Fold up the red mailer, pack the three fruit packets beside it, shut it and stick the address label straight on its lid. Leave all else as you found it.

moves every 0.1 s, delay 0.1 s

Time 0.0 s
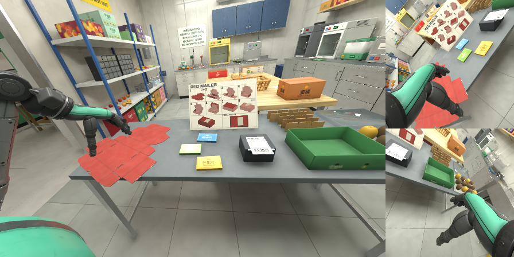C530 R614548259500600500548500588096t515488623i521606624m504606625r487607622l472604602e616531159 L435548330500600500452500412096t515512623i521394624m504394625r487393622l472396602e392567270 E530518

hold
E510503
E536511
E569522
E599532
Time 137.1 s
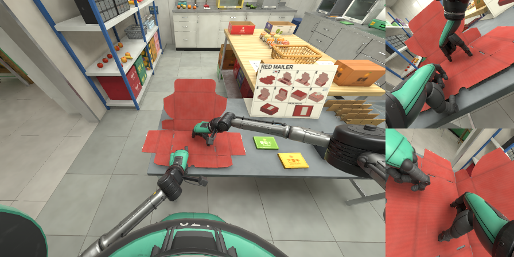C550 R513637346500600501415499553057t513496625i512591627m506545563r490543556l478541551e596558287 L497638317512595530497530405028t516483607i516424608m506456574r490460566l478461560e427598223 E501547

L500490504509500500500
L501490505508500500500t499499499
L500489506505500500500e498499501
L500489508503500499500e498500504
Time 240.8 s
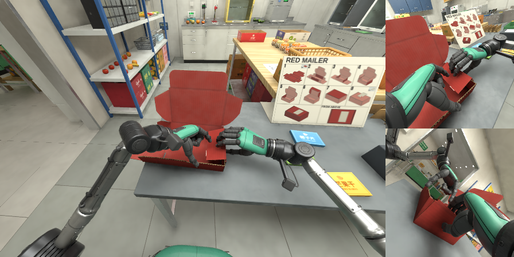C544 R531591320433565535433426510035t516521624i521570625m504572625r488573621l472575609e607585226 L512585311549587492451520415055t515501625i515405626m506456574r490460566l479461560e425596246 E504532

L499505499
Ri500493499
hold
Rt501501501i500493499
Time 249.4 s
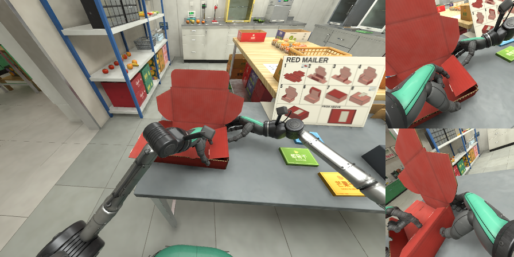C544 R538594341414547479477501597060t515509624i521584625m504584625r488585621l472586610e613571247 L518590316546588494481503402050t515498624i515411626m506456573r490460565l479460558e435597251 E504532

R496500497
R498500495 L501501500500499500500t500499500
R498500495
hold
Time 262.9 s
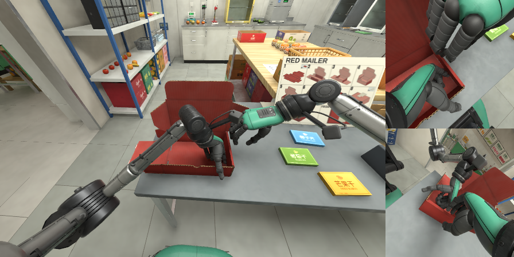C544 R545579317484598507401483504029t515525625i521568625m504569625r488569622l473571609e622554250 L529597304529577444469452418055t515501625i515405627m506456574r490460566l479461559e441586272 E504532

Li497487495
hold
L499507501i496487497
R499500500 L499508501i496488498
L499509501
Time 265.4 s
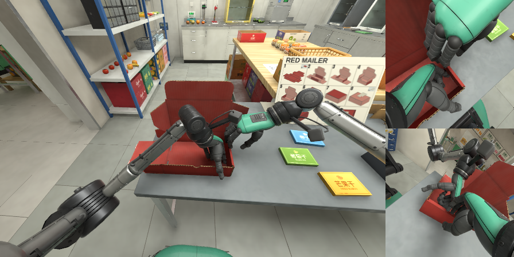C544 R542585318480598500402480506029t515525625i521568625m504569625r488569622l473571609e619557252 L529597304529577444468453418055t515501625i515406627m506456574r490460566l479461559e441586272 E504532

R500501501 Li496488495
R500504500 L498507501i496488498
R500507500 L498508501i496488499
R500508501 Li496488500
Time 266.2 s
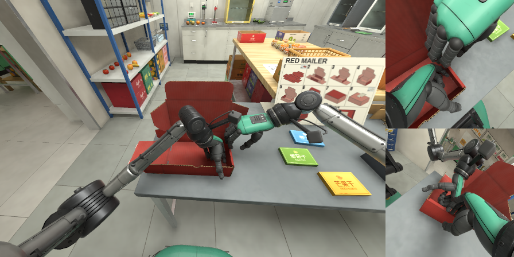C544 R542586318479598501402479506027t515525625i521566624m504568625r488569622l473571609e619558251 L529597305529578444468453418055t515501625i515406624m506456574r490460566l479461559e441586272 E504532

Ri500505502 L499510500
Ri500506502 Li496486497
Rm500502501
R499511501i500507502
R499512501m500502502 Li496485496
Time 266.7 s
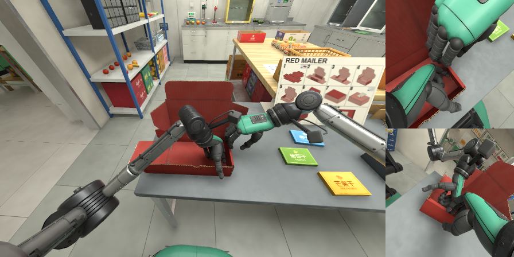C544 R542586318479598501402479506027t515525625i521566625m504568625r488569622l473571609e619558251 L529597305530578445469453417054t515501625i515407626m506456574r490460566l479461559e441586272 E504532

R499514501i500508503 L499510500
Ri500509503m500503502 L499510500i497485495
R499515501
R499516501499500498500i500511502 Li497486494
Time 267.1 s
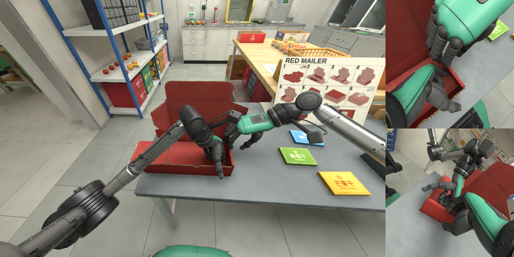C544 R542586319478598501403478506027t515525625i521565625m504568625r488569622l473571609e619558252 L529597305529578445469453417055t515501625i515406627m506456574r490460566l479461559e441586273 E504532

Li497484493
Ri500512502 Li497484492
Rm500503501 Li497484492
Ri500512502 Li497484491
Ri500513502m500503501 Li498485491
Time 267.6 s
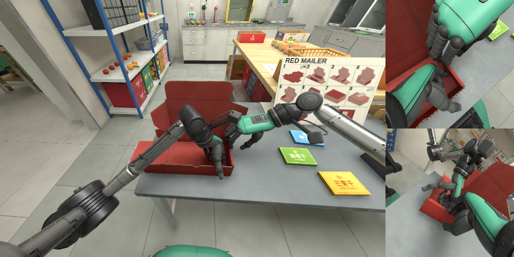C544 R542586319478598502403478506027t515525625i521566625m504568625r488569622l473571609e620558251 L528597305529578445469453417055t515501625i515406627m506456574r490460566l479461559e440586273 E504532

hold
Ri501514502m500503501 L500510501i498487492
L500508502497500500500
L499507502497500498500i497489498
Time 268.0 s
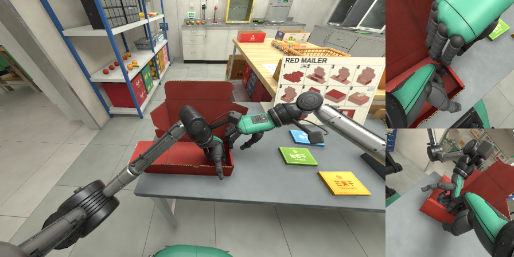C544 R542586318478597501403478506028t515525625i521567625m504569625r488569622l473571609e619558251 L528597304529578444469452418056t515501625i515404621m506456574r490460566l479461559e440586272 E504532

Ri500514502 L499508502497499496500
L500508503497499495500i498489500
Ri500515502 L501509503497500494500
L501509502497500494500i499488500
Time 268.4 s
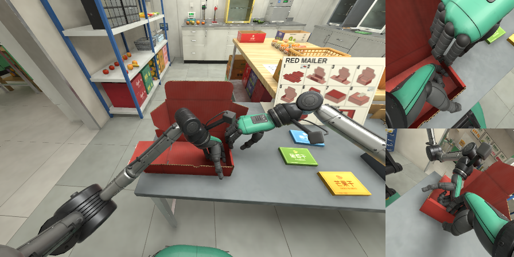C544 R542586318478598501403478506028t515525625i521567625m504569625r488569622l473571609e620558251 L529597305535575444466454418055t515501625i513406623m506456574r490460566l479461559e439587270 E504532

Ri500516502 L501510501497500496500i501487499
Rm500503501 Li502486499
Ri500517502 Li502485498
Lt499499500i503484497
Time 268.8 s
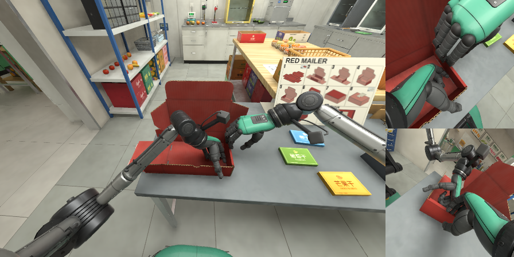C544 R542586319478598501403478506028t515525625i521567625m504569625r488569622l473571609e620558251 L529597306540573444464457417054t516502624i513408626m506456574r490460566l479461559e438589268 E504532

Ri500518502
R498508501499500495500 L503510499i503483496
R497496501498500491500 Lt498499500i503482496
R495490501498500488500i501518502 Li504482495
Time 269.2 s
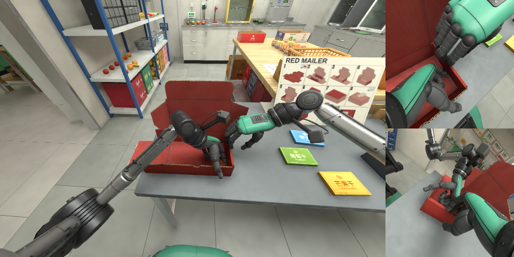C544 R542586318482598501402482506030t515525625i521568625m504570625r488569622l473571609e620558251 L529597305540573444464457417054t516502624i514409626m506456574r490460566l479461559e438589268 E504532

R494491501499500488500i501512501m500499500 Lt498498500i504481495
R496497501500500490500i500490499m500498499 Li500483494
R498504500i500485499 Lt500499500
R500507500 Lt501500500i497486496
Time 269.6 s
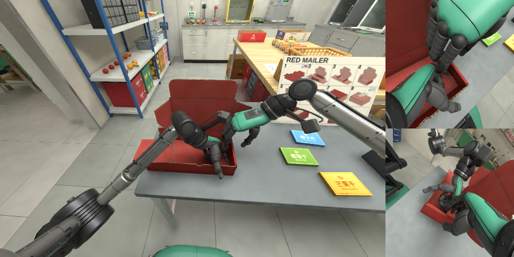C544 R541583318497600499400497506034t515525625i521578627m504570625r488569622l473571609e617555257 L529598305540572444463456418056t514500624i519403625m506456574r490460566l479461559e438589267 E504532

Ri500494499m500499500 L501508500t501501500i497487496
Li498488497
Li497488497
Li497489497
Li496489497
hold
Li495490497
R501502501 Li495490497
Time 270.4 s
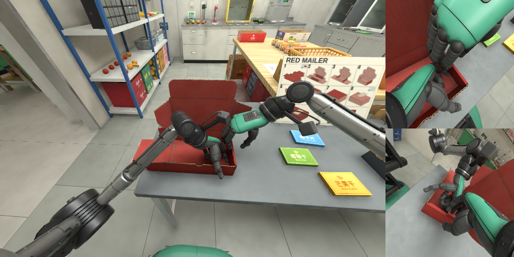C544 R541584317497600500400497506029t515525625i521568625m504569625r488569622l473571609e617556257 L529597305540572444463457418056t515501624i518403625m506456574r490460566l479461559e438589267 E504532

Li494490497
R501501501 Li494491497
Li493491497
R500501501
R500504501 Li493492497
R500507501
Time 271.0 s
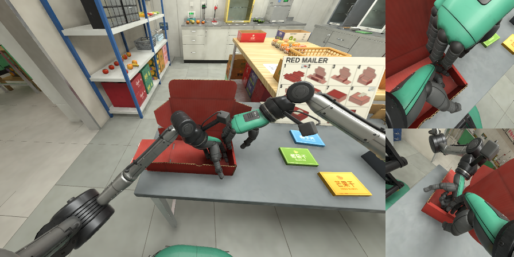C544 R541585317497600500400497506029t515525625i521568625m504569625r488569622l473571609e617556257 L529597305540572444462457418056t515501624i516404625m506456574r490460566l479461559e438589267 E504532

R500508501
R500508501 Li494493498
R500507501
R500507501
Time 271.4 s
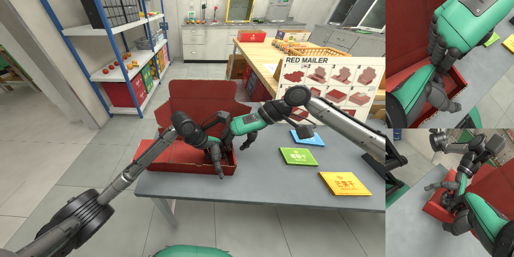C544 R541587317497600499400497506029t515525625i521569625m504569625r488569622l473571609e617557256 L530597305540572444462457418056t515501624i516404625m506456574r490460566l479461559e438589267 E504532

Li493493497
hold
Li493494497
Rm500501500
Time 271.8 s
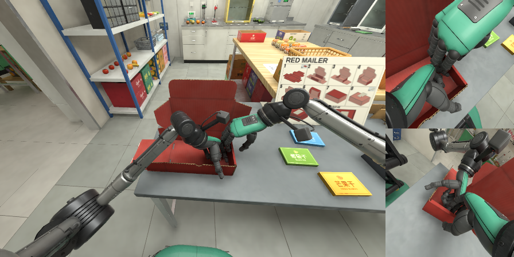C544 R541589318496600500400496506029t515525625i521569625m504568625r488569622l473571609e617557256 L530597305540572444462457418056t515501624i515404625m506456574r490460566l479461559e438589267 E504532

R500503501 Li493494498
R500505500
R500507500m500502501 Li493495498
R500509500
R500511501
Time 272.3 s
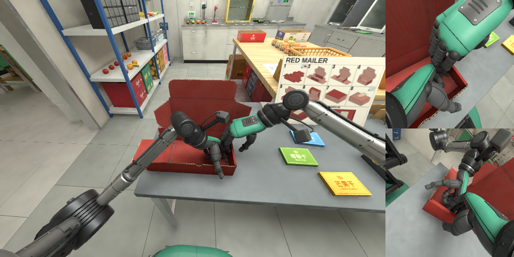C544 R541590318496600500400496506029t515525625i521569625m504568625r488569622l473571609e617557255 L529597305541572444462457418055t515501624i516404625m506456574r490460566l479461559e438589267 E504532

R500511500 Li492495498
R500510500
Rm500503501
hold
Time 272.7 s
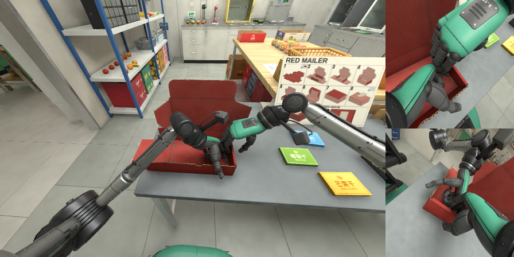C544 R541591318495600501400495506028t515525625i521569625m504567625r488569622l473571609e617558255 L529598305542571444462457418055t515501624i516405625m506456574r490460566l479461559e437589267 E504532

Rm500504501 Li491496498
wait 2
R500501499m500505501
R501493499
R503482498
R505474496 Li491496497
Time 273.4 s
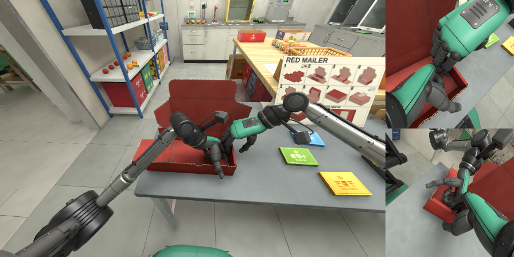C544 R541590317496600500400496506030t515525625i521570626m504569626r488570622l473571609e617558255 L530597305542571444462457418055t515501624i515405626m506456574r490460566l479461559e437589266 E504532

R505481497m501500500r500499500
Rm500497500
Rm500497499
Li493497499
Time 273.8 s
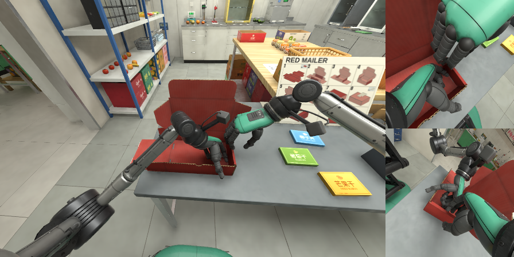C544 R543583316497600500400497506030t515525625i521569625m504571626r488569622l473571609e618555255 L530597305540572444462457418056t515501624i514404625m506456574r490460566l479461559e438589267 E504532

Li493497499
hold
R499500501 Li494497498
hold
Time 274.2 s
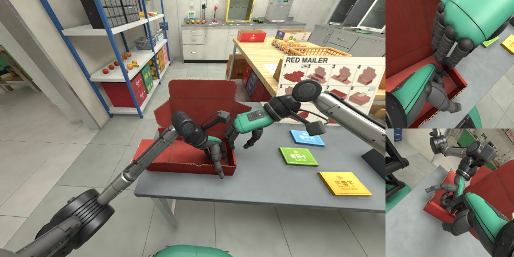C544 R543583316497600500400497506029t515525625i521569625m504569625r488569622l473571609e618555255 L530597305540572444462458418055t515501624i514405625m506456574r490460566l479461559e438589267 E504532

R499500501
Li494497499
hold
Li495498499
R501499503
R502498506500501500500
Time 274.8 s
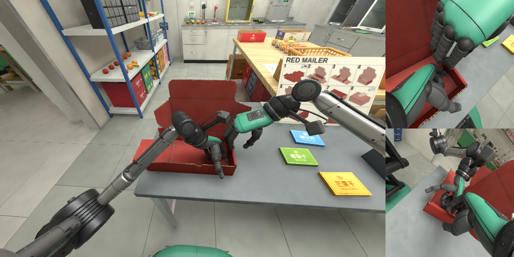C544 R542583316497600500400497506029t515525625i521569625m504569625r488569622l473571609e618555255 L530597305540572444462457418055t515501624i514405625m506456574r490460566l479461559e438589267 E504532

R502500507500502500500
R502506504
R501508502 Li495498499
R500505501
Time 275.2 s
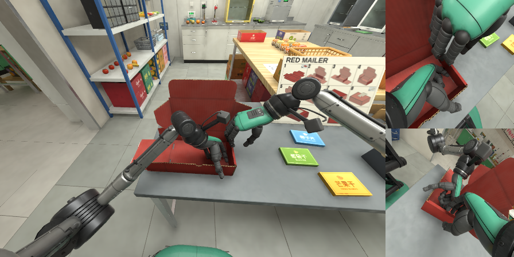C544 R543583318497600500400497508029t515525625i521569625m504569625r488569622l473571609e618555256 L530597305540572444462457418055t515501624i515405625m506456574r490460566l479461559e438589267 E504532

hold
R500501500 Li495498500
hold
hold
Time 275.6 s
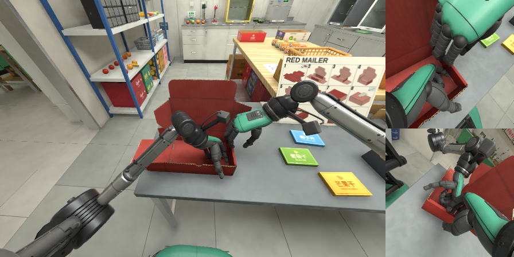C544 R543585318497600500400497508029t515525625i521569625m504569625r488569622l473571609e618556255 L530597305540572444462457418055t515501624i515405625m506456574r490460566l479461559e438589267 E504532

R500502501
R500503501
R500504501 Li495497498
hold
Rm500500501
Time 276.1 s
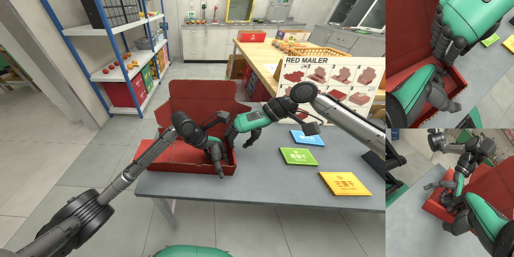C544 R543585318496600500400496508029t515525625i521568625m504568625r488569622l473571609e618556255 L530597305540572444462457418055t515501624i515405626m506456574r490460566l479461559e438589267 E504532

hold
hold
R501506501m500501501
R501508501i499501501 Li495498498
R501509501499500499500
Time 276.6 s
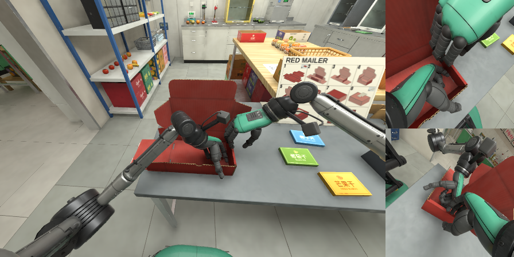C544 R543585318496600500400496507028t515525625i521568625m504568625r488569622l473571609e618556255 L530597305540572444462457418055t515501624i515405625m506456574r490460566l479461559e438589267 E504532

R501510501 Li495499499
R501511501m500502501
Rm500503502 Li495500500
R502511501
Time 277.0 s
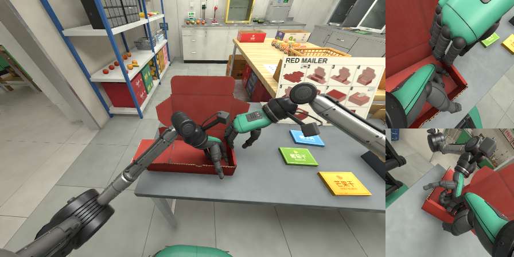C544 R543585319495600500400495507027t515525625i521567625m504567625r488569622l473571609e618556256 L530598305540572444462457418056t515501624i515404625m506456574r490460566l479461559e438589268 E504532

Ri500503501m500504502 Li495501500
Lt500499500
Rm500505502
Ri500503500
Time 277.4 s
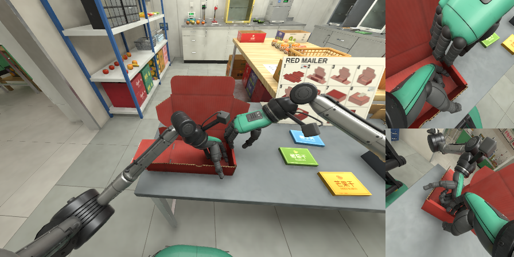C544 R543585319495600500400495507028t515525625i521568625m504567625r488569622l473571609e618556255 L530597305540572444462458418056t515501624i515404625m506456574r490460566l479461559e438589268 E504532

hold
Rm499505502 Li495501500
Ri500503501 L499509500
L500509501i495502500
Rm500505503 L500509502i495501499
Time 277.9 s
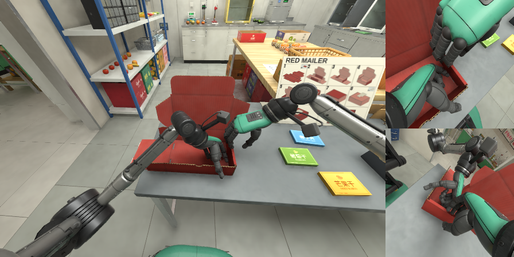C544 R543585319495600500400495507028t515525625i521568625m504568624r488569622l473571609e618556255 L530597305540572444462458418055t515501624i515405626m506456574r490460566l479461559e438589268 E504532

Rm500506503 L501509502
L501509502
L501509502i495498499
L501509502497500502500
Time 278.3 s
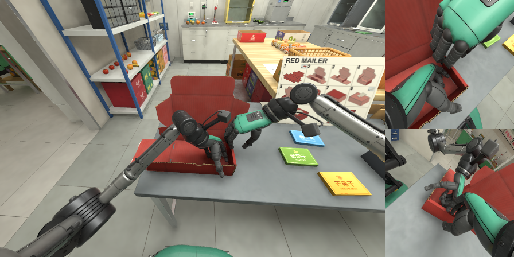C544 R543585319495600500400495507029t515525625i521569625m504568624r488569622l473571609e618556255 L530598307540572444462457418055t515502624i514409626m506456574r490460566l479461559e439589268 E504532

L501509502t500497501i496495499
Rm499506504
L500509501i496492498
Rm499507504 Lt500495501i497491498
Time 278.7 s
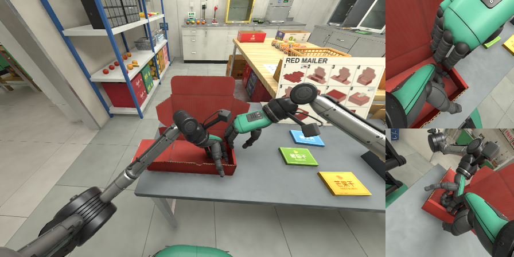C544 R543585319495600500400495507028t515525625i521568625m504568625r488569622l473571609e618556255 L531598307540572443462457418055t515503624i514410626m506456574r490460566l479461559e439588269 E504532

Li497490498
Lt500494501i497489498
R502505504499500500500 Li497488498
R503499507499500503500i501503501m500508504
R503498507499500504500i500501501 Li497487497
R502500504i500498500 Lt499495501i497486497
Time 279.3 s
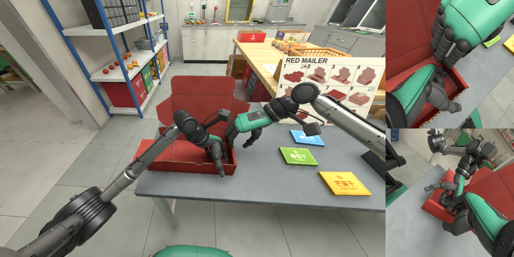C544 R543585319493600500400493507031t515525625i521571626m504570627r488569622l473571609e618556255 L531598307540572443462456418053t515502624i514410626m506456574r490460566l479461559e439588269 E504532

R502502502500500501500i500497499m500497498 Li497484497
R501504501i500498499m500494497 Lt499494501
R501505501m500494497 Li498483496
R501506502 Li498482495
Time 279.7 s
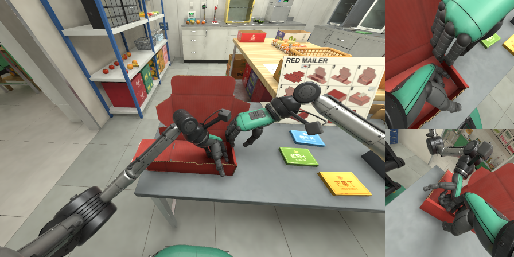C544 R544585320491600500401491507030t515525625i521569625m504572627r488569622l473571609e618557255 L531597307540572443462456418053t515501625i514410627m506456574r490460566l479461559e439588269 E504532

Li498481494
Rm500497499 Lt500496500
Li498481495
Rm500496499 Li498480495
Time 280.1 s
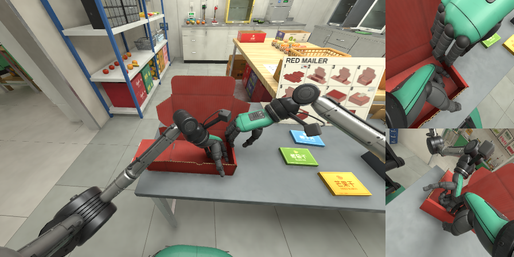C544 R544585320490600500401490507030t515525625i521568625m504571625r488569622l473571609e618557255 L531598307539572443462456419052t515499625i515409625m506456574r490460566l479461559e440588269 E504532

R502505502 L501509502
R502507502m500495499 Lt499498500i498479494
R502509502 Lt499499500i498479494
R502512502 Lt499500500i498478494
R503514502m500495500
R503514502i500502501 Lt499501500i497477494
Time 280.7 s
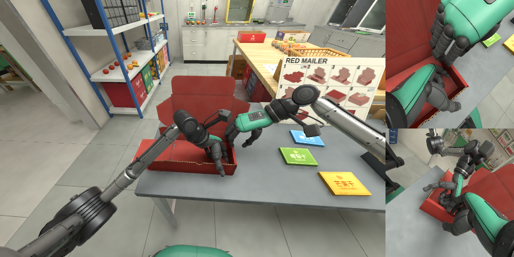C544 R543586320489599501401489507029t515525625i521567625m504569625r488569622l473571609e618558255 L531598307539572443462456418051t515499624i515408625m506456574r490460566l479461559e440588269 E504532

R503515502i500503501
Lt499501500
R504516502m501497500 Lt500501500i498476492
Ri500505502
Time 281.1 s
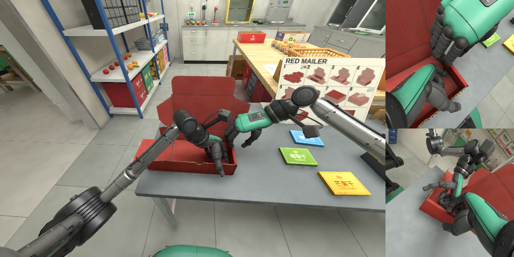C544 R543586321488599501401488507027t515525625i521566624m504568625r488569622l473571609e618558255 L531598307540572443462456418053t514500624i515408627m506456574r490460566l479461559e440588269 E504532

Li498475491
Ri500506502
Rm500497501
Ri500507502 Li497475491
L501507502i497474491
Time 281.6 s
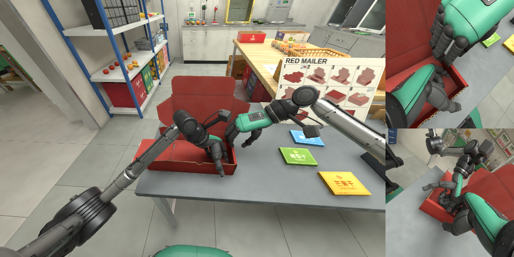C544 R543586321488599501401488507028t515525625i521566625m504569625r488569622l473571609e618558255 L531598307540572443462456418054t515500624i515407626m506456574r490460566l479461559e440588269 E504532

Ri499507502 L500504501
Ri499508502 L498502501
L497500501i498478492
R503510500 L496497500i498485494
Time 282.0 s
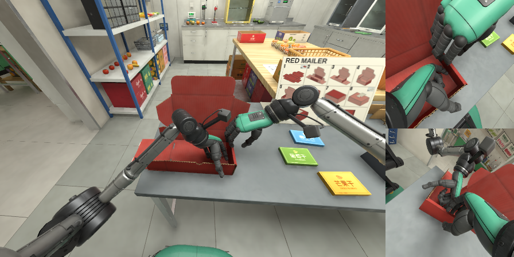C544 R543586320488599501401488507029t515525625i521567625m504569625r488569622l473571609e618558254 L530597306539572443462456419060t515500624i515394622m506456574r490460566l479461559e439588269 E504532

R503502498498501497500i500508502 L495494499i498494497
R502500498 L496494499i499503502
Ri500499500 Li502517507
Ri500495499 Li502520507
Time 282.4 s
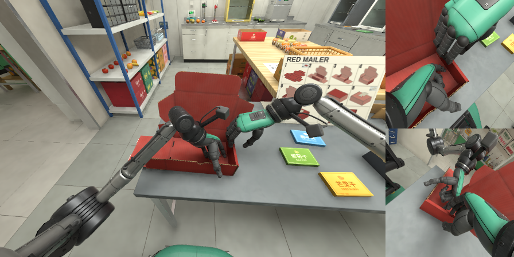C545 R544585319490599500401490508031t515525625i521575627m504567626r488569622l473571609e618557253 L528594304539572442463454419064t515500624i513386619m506456574r490460566l479461559e438588268 E504532

Ri500494498m500500499 Li502516504
Rm500501500
Rm500502500
R500497500m500502500 L501497500
R500490500m500502500e495497499 L501490500e501489498
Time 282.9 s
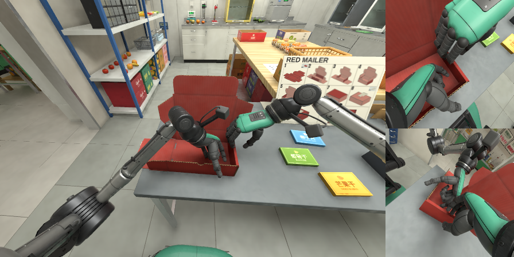C544 R544586319491600500401491508028t515525625i521569625m504566625r488569622l473571609e618557253 L528594304539572442463454419055t515501624i515405625m506456574r490460566l479461559e438588268 E504532

R500482500e492492497 L500482500501500500500e501479495
R499476499501500500500m500501500e491486496 L500476499e501473494
R499475498e491485497 L500474498e502473496
R500475499e492483498 L500475500e502474496
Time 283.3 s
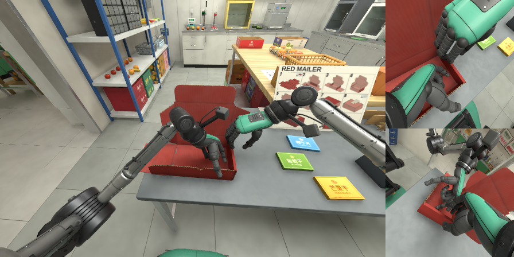C543 R544585322490600500401490508029t515525625i521569625m504568625r488569622l473571609e616561256 L528594307539572443463455419055t515501624i515405625m506456574r490460566l479461559e439588270 E504532

R500479501e493482498 L500479501e501475495
R500482500e493482497 L500482500e500476494
R500479500e493482497 L500480499e501475495
R500479500e494481498 L500479499e501475495
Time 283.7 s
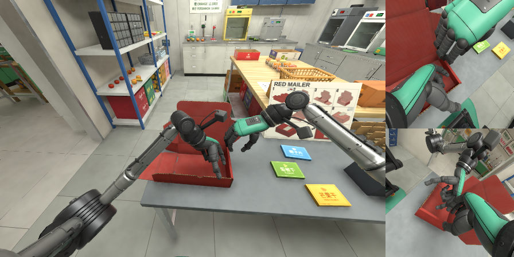C540 R544586326491600500401491508029t515525625i521569625m504569625r488569622l473571609e613563258 L528595311539572442463455419055t515501624i515405625m506456574r490460566l479461559e440587273 E504532

R500479500e494481498 L499479500e501476496
R500482500e494482498 L499481500e501477495
R500481500e494483498 L500481500e501477495
R500481500e493483498 L500482500e502477496
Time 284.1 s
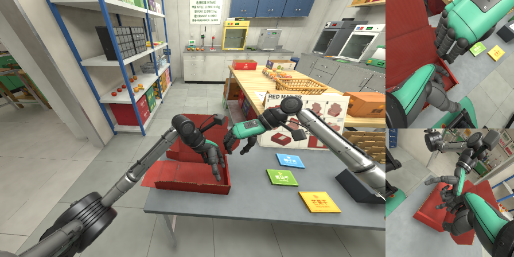C538 R545588330491600501401491508029t515525625i521569625m504569625r488569622l473571609e611566262 L528597316539572442463455419055t515501624i515405625m506456574r490460566l479461559e440587275 E504532

R500483500e493483498 L500482500e502478495
R499487500499500500500e493484497 L500486500499500500500e501479494
R500493500e494491498 L500493500e501486495
Re496499499
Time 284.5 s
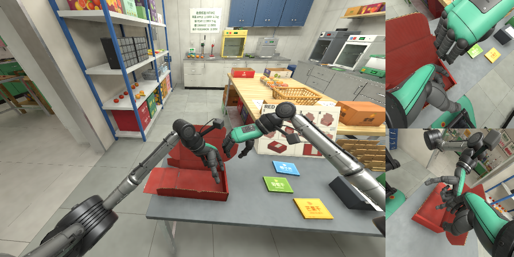C536 R545591334490600500401490508029t515525625i521569625m504569625r488569622l473571609e608570265 L529600320539572442463454419055t515501624i515405625m506456574r490460566l479461559e441589277 E504532

hold
hold
hold
hold
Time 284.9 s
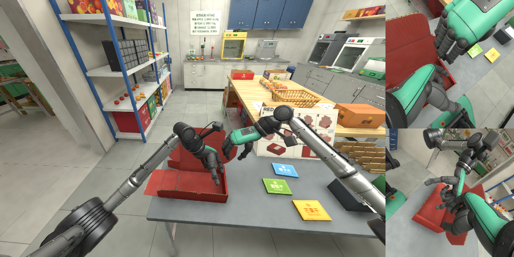C536 R545593335491600499401491508029t515525625i521569625m504569625r488569622l473571609e607572265 L529601320539571441463454419055t515501624i515405625m506456574r490460566l479461559e441590277 E504532

Ri500501501
Rt500493501i499510502m500492495r500496498l500499500
Rt500480502i497523502m501481480r501482487l502488496
Rt500469500i495528499m502475460r502470466l506471482
